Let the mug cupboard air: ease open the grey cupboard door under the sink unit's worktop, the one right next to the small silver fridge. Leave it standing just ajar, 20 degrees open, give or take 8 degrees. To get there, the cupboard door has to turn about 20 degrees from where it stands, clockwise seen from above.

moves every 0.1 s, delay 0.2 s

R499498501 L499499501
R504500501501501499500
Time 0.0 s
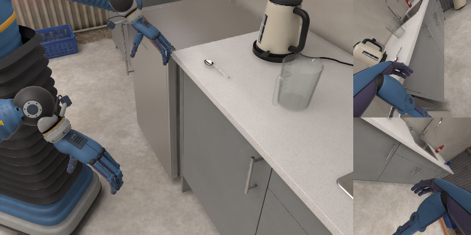C540 R448667394500600500594500466116t515473639i523611642m506611642r489611637e312635357 L473667541499600500405499533116t515527639i523389642m506389642r489389637e440661664

R510503501504503497500
R519507503507505494500 L500498501
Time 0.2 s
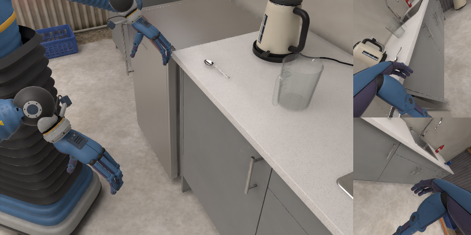C540 R448667394500600501594500466116t515473639i523611642m506611642r489611637e312635357 L473667541499600500405499533116t515527639i523389642m506389642r489389637e440661664

R527511504510506491500
R535515505512507490500
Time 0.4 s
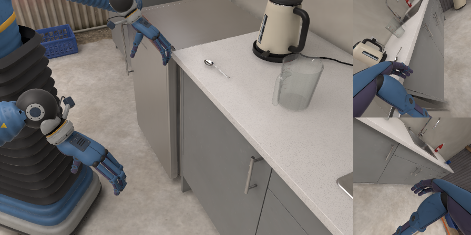C540 R451668394503600504593499463116t515473639i523611642m506611642r489611637e313636358 L473667541499600500405499533116t515527639i523389642m506389642r489389637e440661664

R541518505513509489500
R544519507513509488500t500501500r500497500
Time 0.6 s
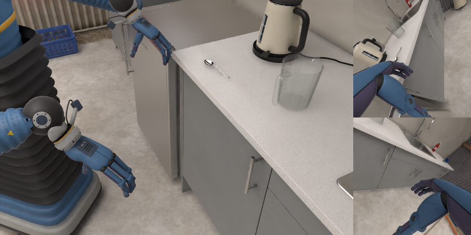C540 R458671395510599512591496459116t515473639i523611642m506611642r489612637e314639359 L473667541499600500405499533116t515527639i523389642m506389642r489389637e440661663

R546518509513510488500t500507503i500496501m500498500r500494500
R546517512513510488500t500502501i500498500r500499500e527531518
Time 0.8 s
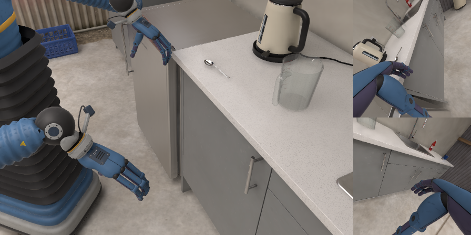C540 R467675397518596521588493452116t515473639i523611642m506611642r489611637e319645361 L473667541499600500405499533116t515527639i523389642m506389642r489389637e440661663

R546517514513510487500t500503501i500496500m500495500r500498500e527532521
R546518514513510487500t500504501i500497500m500495500r500495500e527535524
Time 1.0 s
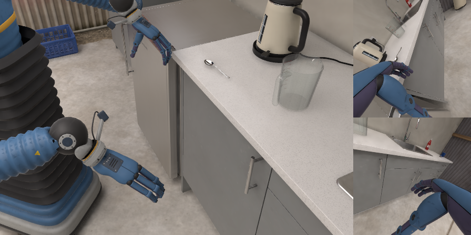C540 R478679399528592528584492446116t515477640i523609643m506610642r490607637e324651364 L473667541499600500405499533116t515527639i523389642m506389642r489389637e440661663

R545519513513510488500t500506501i500496500m500495500r500495500
R545518514513510488500t500506501i500494500m500495500r500495500
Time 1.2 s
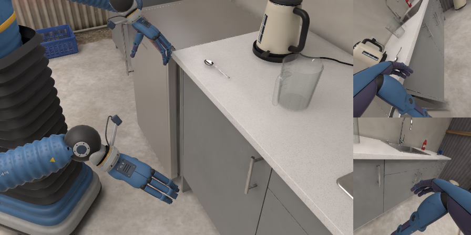C540 R488683402538586535579490439114t515478640i523607642m506607642r490607637e329657368 L473667541499600500405499533116t515527639i523389642m506389642r489389637e440661663

R546517516513511487500t500505500i500491500m500495500r500495500
R546517517512511487500t500504500i500490500m500493500r500495500
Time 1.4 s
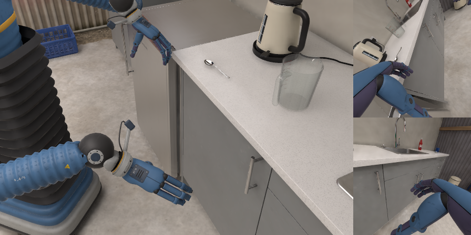C540 R500688406549577541572491432105t515483642i523603643m506603642r490602637e337669377 L473667541499600500405499533116t515527639i523389642m506389642r489389637e440661664

R544517518512511487500t500503500i500496500r500495500
R544516519512511487500t499502502i500496500m500493500r500495500e532538548
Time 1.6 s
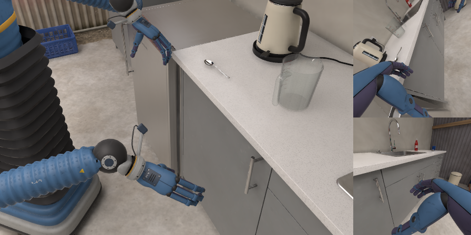C540 R511691409559568544566491425096t515487642i523596643m506599642r490599637e344677385 L473667541499600500405499533116t515527639i523389642m506389642r489389637e440661664

R544517520513511488500t500503500i500496500r500495500e533537554
R545517520512510488500t500507499i500492500m500493500r500493500e536535560
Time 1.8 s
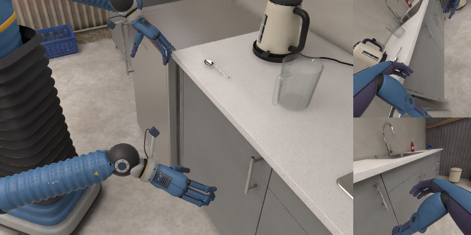C540 R518694412565561545561492421093t515488642i523594643m506596642r490596637e347681389 L473667541499600500405499533116t515527639i523389642m506389642r489389637e440661663

R545518520511510489500t500509499i500496500m500495500e538530565
R543516520508508490500t500508501i500495500m500493500r500493500e539521562
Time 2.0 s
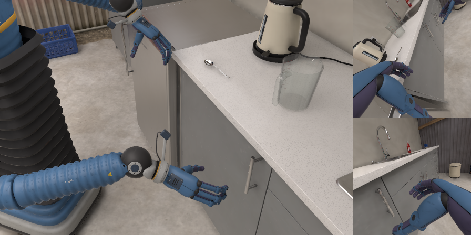C540 R528697416573551546555496417087t515490643i523591643m506592642r490593637e353688399 L473667541499600500405499533116t515527639i523389642m506389642r489389637e440661663

R539515519506507493500t500508498i500495500m500495500r500495500e537513556
R534513517504505496500t500507499i500492500m500493500r500493500
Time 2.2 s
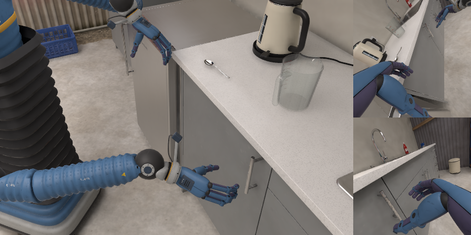C540 R538700420579542545550498413080t515492645i523588643m506588642r490589637e360694412 L473667541499600500405499533116t515527639i523389642m506389642r489389637e440661664

R529510515t500506501i500495500m500495500r500495500
R523506511t500507501i500494500m500493500r500493500
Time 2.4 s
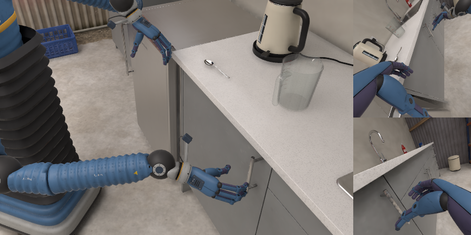C540 R546704424582537543546500411070t515499643i523584643m506584642r490585637e368697422 L473667541499600500405499533116t515527639i523389642m506389642r489389637e440661663

R516506508t500505501i500495500
R510504506t500504500i500494500m500495500r500495500
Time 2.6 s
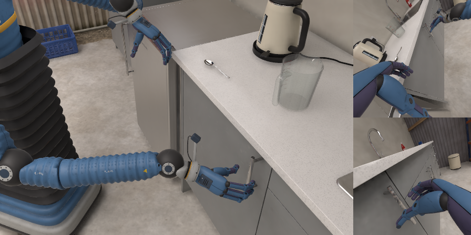C540 R552706427583536543546500411062t515503643i523580643m506580642r490581637e374696429 L473667542499600500405499533116t515527639i523389642m506389642r489389637e440661663

R506501503t500504500i500495500m500495500r500495500
R503499501i500497499m500499499
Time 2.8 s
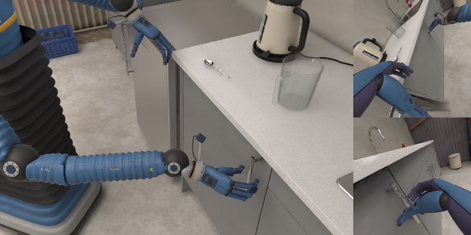C540 R555708429583536542545500411055t515506644i523576643m506576642r490577637e377695433 L473667541499600500405499533116t515527639i523389642m506389642r489389637e440661663

Rt500510501i500494498m500497499
R499499499t500501500i501500500m500499500
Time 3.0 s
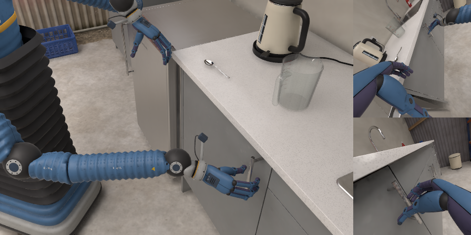C540 R557708430583536542545500411048t515509644i523573643m506573642r490574637e379695435 L473667541499600500405499533116t515527639i523389642m506389642r489389637e440661663

Ri500501501
hold
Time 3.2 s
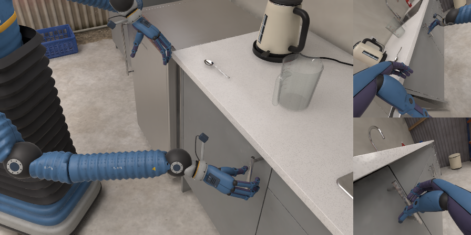C540 R557708430583536542545500411041t515514644i523569641m506572641r490573637e380695435 L473667541499600500405499533116t515527639i523389642m506389642r489389637e440661663

hold
hold
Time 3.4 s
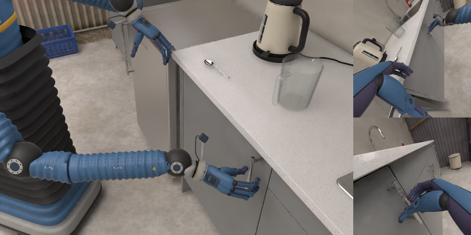C540 R557709430583536542545500411045t515512644i523572642m506572642r490573637e380695435 L473667541499600500405499533116t515527639i523389642m506389642r489389637e440661663

R498497499
R498496499
R498496499
hold
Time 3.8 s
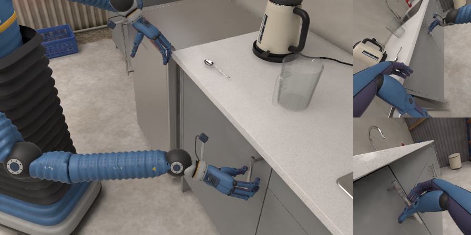C540 R557708429583536542545500411045t515511644i523572642m506572642r490573637e379695435 L473667541499600500405499533116t515527639i523389642m506389642r489389637e440661663

hold
R500498498t500501500i500499500r500499500
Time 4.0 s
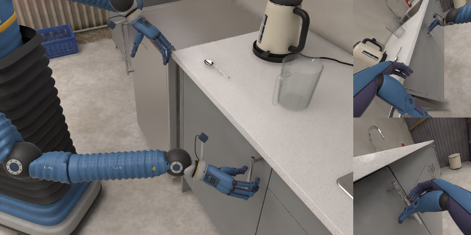C540 R557708429583536542545500411045t515511644i523572642m506572642r490573637e379695435 L473667541499600500405499533116t515527639i523389642m506389642r489389637e440661663

R501498496t500505500i500495500m500496500r500495500
Ri500495500
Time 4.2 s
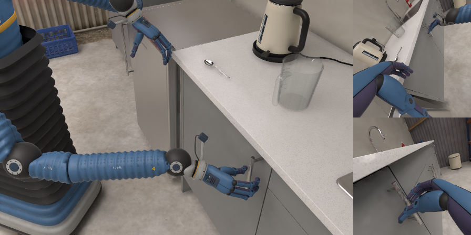C540 R557708429583536542545500411045t515511644i523572642m506572642r490573637e379695435 L473667541499600500405499533116t515527639i523389642m506389642r489389637e440661663

Rt500505500i500495500m500495500r500495500
Rt500505500i500494500m500496500r500495500
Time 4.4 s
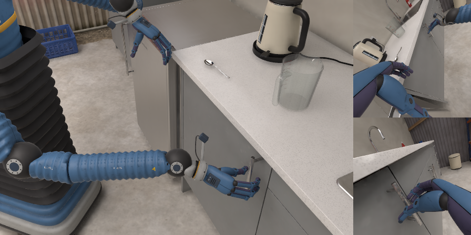C540 R557708429583536542545500411042t515513644i523570642m506571642r490571637e380694435 L473667541499600500405499533116t515527639i523389642m506389642r489389637e440661663

Rt499505500i500495500m500496500r500495500
Rt499505500i500494500m500496500r500495500
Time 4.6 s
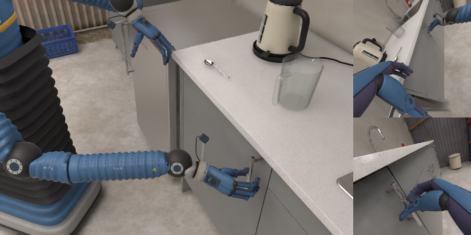C540 R557708428583536542545500411035t515517644i523566642m506568642r490567637e380694434 L473667541499600500405499533116t515527639i523389642m506389642r489389637e440661663

Rt500505500i500494500m500496500r500495500
Rt501500500i500494500m500496500r500495500
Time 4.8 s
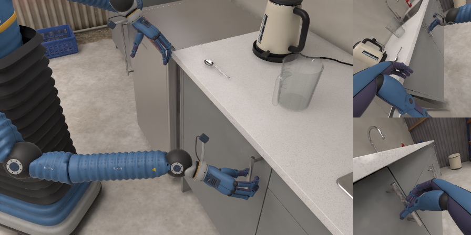C540 R557708428583536542545500411028t515521644i523562642m506565642r490564637e380694434 L473667541499600500405499533116t515527639i523389642m506389642r489389637e440661663

Rt500499500i500494500m500496500r500495500
Ri500494500m500496500r500495500
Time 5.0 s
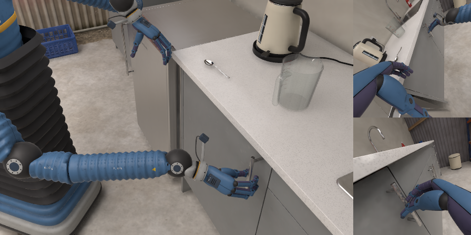C540 R557708428583536542545500411023t515523644i523558643m506562642r490561637e380694435 L473667541499600500405499533116t515527639i523389642m506389642r489389637e440661663

Ri500494500m500496500r500495500
Ri500494499m500496500r500495500
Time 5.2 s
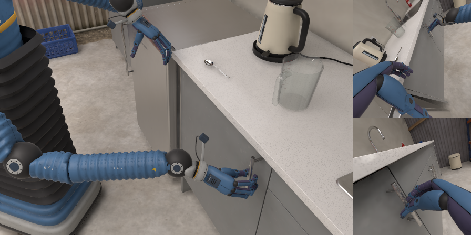C540 R557708428583536542545500411020t515522644i523555643m506560642r490557637e380694435 L473667541499600500405499533116t515527639i523389642m506389642r489389637e440661663

Ri500494499m500496500r500495500
Ri500496500m500495500r500495500
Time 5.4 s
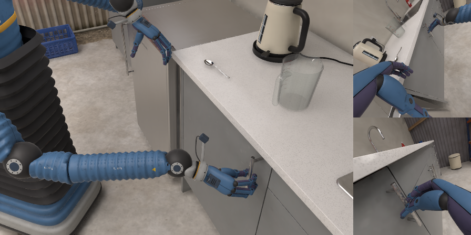C540 R557708428583536542545500411017t515522644i523550643m506557642r490554637e380694434 L473667541499600500405499533116t515527639i523389642m506389642r489389637e440661663

R498498500i499500500m500495500r500499500
R496498499i499501499m500495500
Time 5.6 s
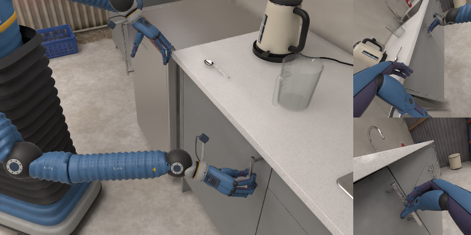C540 R557708428583536542545500411014t515522644i523548642m506555642r490551638e380694434 L473667541499600500405499533116t515527639i523389642m506389642r489389637e440661663

R492498498500501499500t500506500i499495498m500499499r500498499
R487498497500503499500t501518500i498488495m500496497
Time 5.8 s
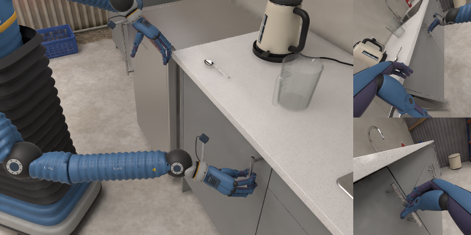C540 R557708428583536542545500411013t515521644i523547643m506552642r490550638e380694434 L473667541499600500405499533116t515527639i523389642m506389642r489389637e440661663

R482498496500504500500t502529498i496483492m500493495r500496498
R477498494501504500500t502530497i495481490m500490495r500495498e482515502
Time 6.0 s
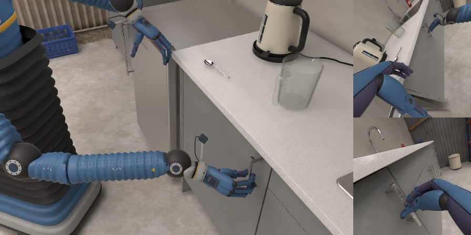C540 R556708428584536541545499410012t515522644i523548643m506552643r490550638e379695434 L473667541499600500405499533116t515527639i523389642m506389642r489389637e440661663

R471498492501505500500t503530496i494478489m499488494e477518501
R465498491500507499500e473522505
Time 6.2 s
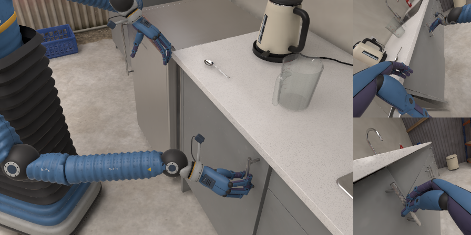C540 R553708427585536539542499409008t514527645i524548643m506552642r490550638e376698436 L473667541499600500405499533116t515527639i523389642m506389642r489389637e440661663

R462498491500507499500i492480490r501494497e471524509
R462499492500507500500m500489495e471521506
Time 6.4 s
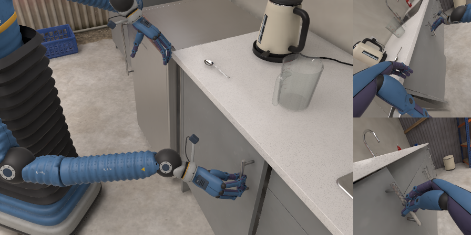C540 R548708425586536536539500408007t514527645i526546643m506552642r489550638e371702436 L473667541499600500405499533116t515527639i523389642m506389642r489389637e440661663

R463499493501507500500e470516496
R462499494501507499500e470515497
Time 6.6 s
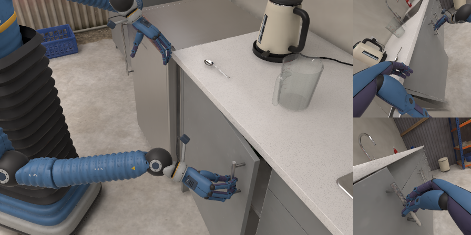C540 R540708423588536531534499406007t513527644i523546643m505552642r489549638e364707437 L473667541499600500405499533116t515527639i523389642m506389642r489389637e440661663

R462499496501507499500e471516505
R465499497501507500500e475516510
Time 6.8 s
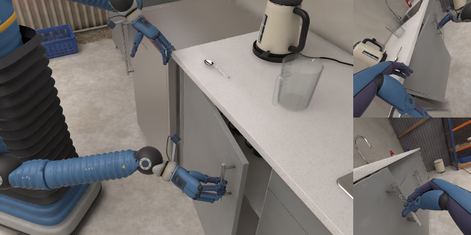C540 R532708421589536526529499404007t513527644i520547644m505552642r490549637e358711437 L473667541499600500405499533116t515527639i523389642m506389642r489389637e440661663

R469498498501506500500t506530497i498479488r500495498e478514510
R474499499501505500500e482511510
